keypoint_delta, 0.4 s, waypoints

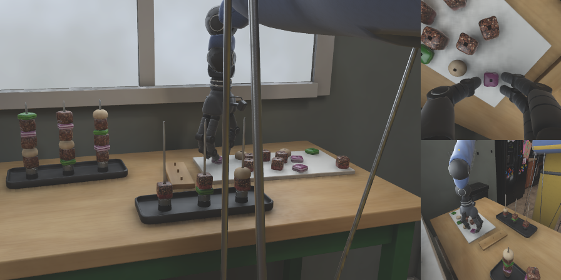R 32 366 1243, 0 100 0, -67 0 -74, 39, tips 0 -32 176, 15 30 178, -15 30 178. Camera 414, 0 26 97, 100 -2 0

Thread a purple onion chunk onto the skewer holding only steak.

R502514500496499496502499503t500504500i500496500m500496500
